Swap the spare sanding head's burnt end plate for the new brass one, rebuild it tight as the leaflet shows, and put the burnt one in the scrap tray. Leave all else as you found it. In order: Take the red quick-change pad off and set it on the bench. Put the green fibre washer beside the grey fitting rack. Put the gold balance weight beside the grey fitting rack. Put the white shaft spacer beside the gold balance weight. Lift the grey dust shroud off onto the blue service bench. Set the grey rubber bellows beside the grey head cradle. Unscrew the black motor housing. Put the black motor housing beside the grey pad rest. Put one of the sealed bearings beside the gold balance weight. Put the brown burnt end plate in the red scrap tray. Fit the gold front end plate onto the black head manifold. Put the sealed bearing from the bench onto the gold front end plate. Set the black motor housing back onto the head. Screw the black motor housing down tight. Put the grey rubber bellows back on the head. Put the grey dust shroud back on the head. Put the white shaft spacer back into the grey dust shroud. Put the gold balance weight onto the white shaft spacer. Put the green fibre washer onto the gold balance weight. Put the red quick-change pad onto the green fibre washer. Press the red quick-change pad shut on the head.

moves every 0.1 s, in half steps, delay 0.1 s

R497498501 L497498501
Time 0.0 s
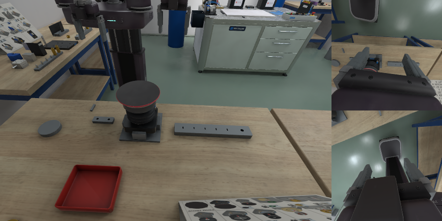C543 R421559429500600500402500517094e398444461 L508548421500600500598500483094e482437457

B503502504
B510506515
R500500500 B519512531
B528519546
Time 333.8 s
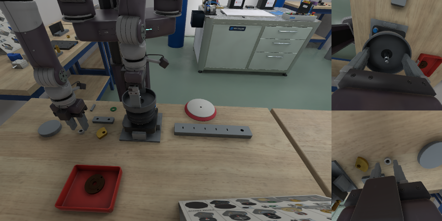C543 R417617350501600500400501505037e416492367 L477588359500600500495500400092e487472397

L501506502
hold
L501498502
hold
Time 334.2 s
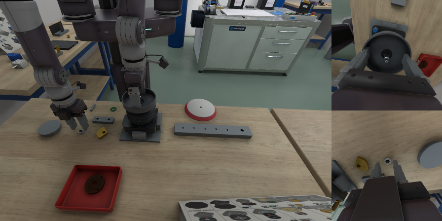C543 R417617350501600500400501505037e416492367 L477588359500600500495500400092e487473396

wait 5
L502500503
hold
hold
L502502503
L501502502
L501504502
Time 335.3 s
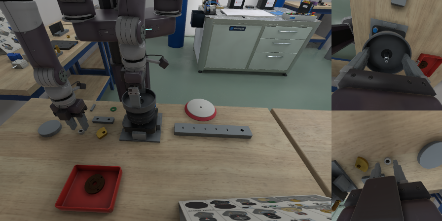C543 R417617350501600500400501505037e416492367 L477588359500600500495500400092e487473397

hold
hold
L502504503
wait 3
L501502502
hold
L501500502
hold
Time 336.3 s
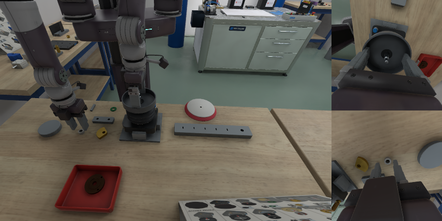C543 R417617350501600500400501505037e416492367 L477588359500600500495500400092e487473396

hold
hold
hold
hold
hold
L501498502
hold
hold
L501496502
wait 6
L501496502500500500490
L501496502500500500490
L501496502500500500490
hold
hold
hold
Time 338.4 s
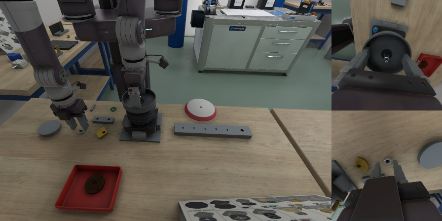C543 R417617350501600500400501505037e416492367 L477588358500600500495500400082e487473397

hold
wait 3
L502488503500500500504
L502466503
L506444501498500501496
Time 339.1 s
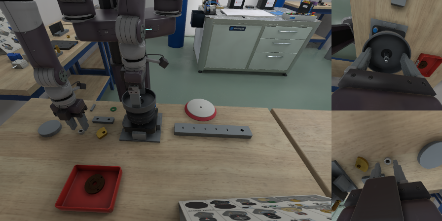C543 R417617350501600500400501505037e416492367 L477587359500600500495500400086e487472397

L512428499
L523436497493500501493
L538462493484500502500
L547486492477500503496
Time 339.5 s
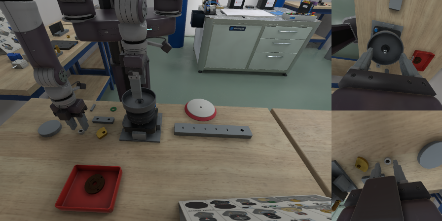C543 R417617350501600500400501505037e416492367 L479574358499600497495497400075e490463402

L549498492474498502500
L547500492473498501497
L543502494472500499500
L545502496470500498496
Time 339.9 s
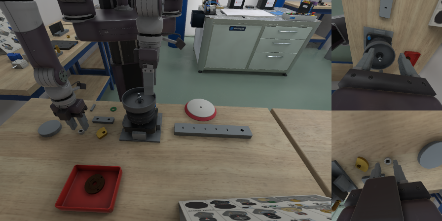C543 R417617350501600500400501505037e416492367 L489573355497598479496479402068e496459407

L548502496472500497500
L548502496472500497497
L548502496474498495500
L544502498475498494497
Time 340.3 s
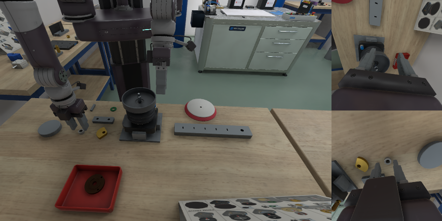C543 R417617350501600500400501505037e416492367 L497574354498593462495462408061e501461412

L538504500481498495500
L524504502485500497500
L520502500485500497496
L531502501482498494500
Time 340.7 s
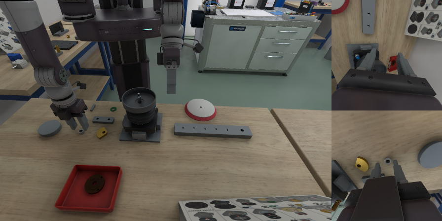C543 R417617350501600500400501505037e416492367 L506575353501585447494447416058e504463414

L544504501477496490496
L548504503474496490500
L549504505473496488495
L547506509475496487500
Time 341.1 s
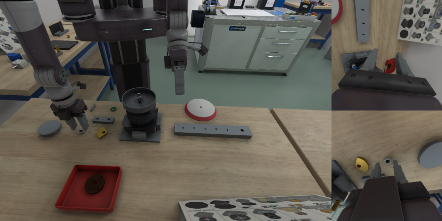C543 R417617350501600500400501505037e416492367 L514576353507575434492435425050e507467414

L547508514475496487495
L549512527475496487500
L556516543475496487500
L557518557474496490500
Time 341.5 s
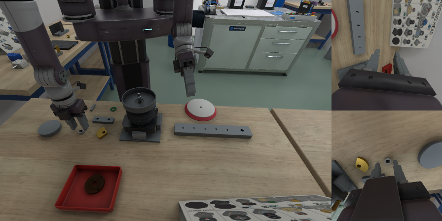C543 R417617350501600500400501505037e416492367 L523577355514563423488424436040e513475414

L554518567475498494500
L551518572476502498500
L546520576478504502500
L541522575478504504500
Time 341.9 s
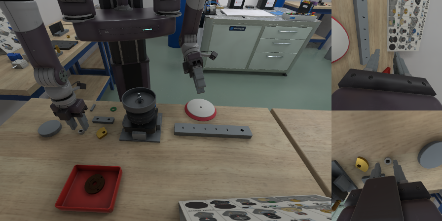C543 R417617350501600500400501505037e416492367 L536582369518545413484414452040e526487418

L535524574478506507500e610574566
L529526573476508508500
L524530573475508510500
L516538569476508511500
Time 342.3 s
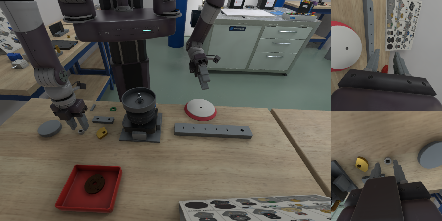C543 R417617350501600500400501505037e415492367 L543587384512531406486407467040e548502434

L506548563479510509500
L503558556482510509500
L504566550483508508500
L500570548486508508500
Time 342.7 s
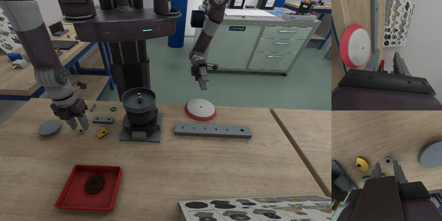C543 R417617351501600500400501505037e416492367 L546597398504515401491402485040e556521455

L495570549486508508500
L493568543489506509500
L495564536492506506500
L497552528495504506500
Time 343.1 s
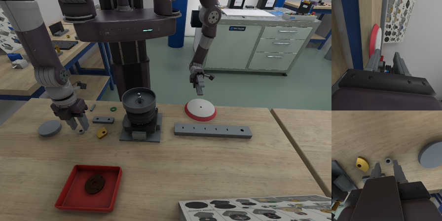C543 R417617350501600500400501505037e416492367 L546610407498504400496400496040e553542468

L495538519496504505500
L496522511
L498508504
hold
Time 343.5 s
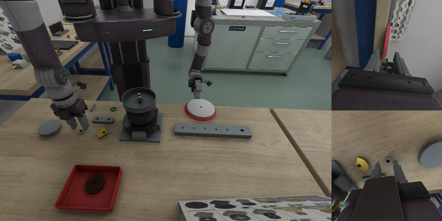C543 R417617350501600500400501505037e416492367 L545621413495499400500400501040e550553472

hold
hold
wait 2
L498500501
L497500500
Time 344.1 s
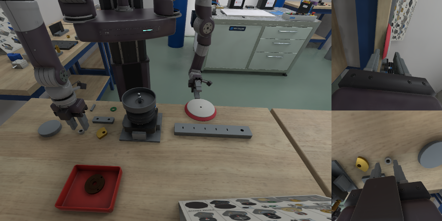C543 R417617350500600500400501505037e416492367 L545621412495500400500400500040e550553472

hold
hold
R498500501500500500497
R498506501500500500507
R497512500
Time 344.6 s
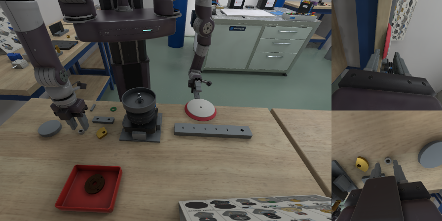C543 R417617350500600500400500505034e416492367 L545621412495500400500400500040e550553472

R496516498
R496516498
R496516501
R496514501
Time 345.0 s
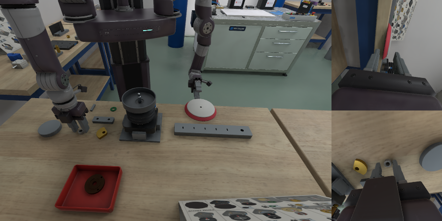C543 R416621350500600500400500505034e415495366 L545621412495500400500400500040e550553472

R498508501
hold
hold
hold
hold
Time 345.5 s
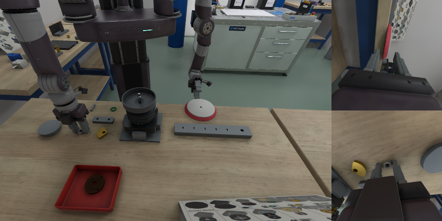C543 R416622350500600500400500505034e415497365 L545621412495500400500400500040e550553472

hold
R497498500
hold
R497500500
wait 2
R498498501500500500466
hold
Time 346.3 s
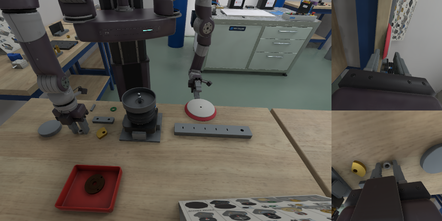C543 R416622350500600500400500505034e415497365 L545621412495500400500400500040e550553472

hold
hold
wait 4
R498480501
R501460502
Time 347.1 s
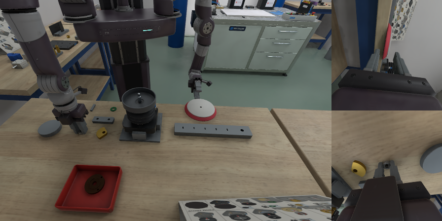C543 R416622350500600500400500505021e415497365 L545621412495500400500400500040e550553472

R504442499
R508430501
R520426502
R531430504
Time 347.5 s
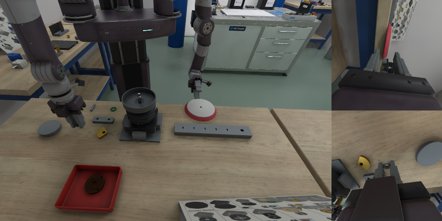C543 R417611350500600499400500505021e416486369 L545621412495500400500400500040e550553472

R542438508
R551444511
R556448510
R554448511
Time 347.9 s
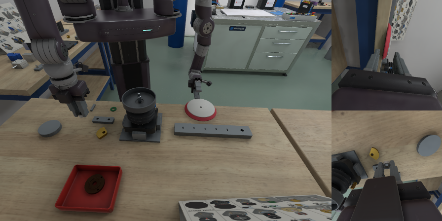C543 R426597351500600499400500505021e422474375 L545621412495500400500400500040e550553472

R557448514
R558448516
R558450516
R557450511
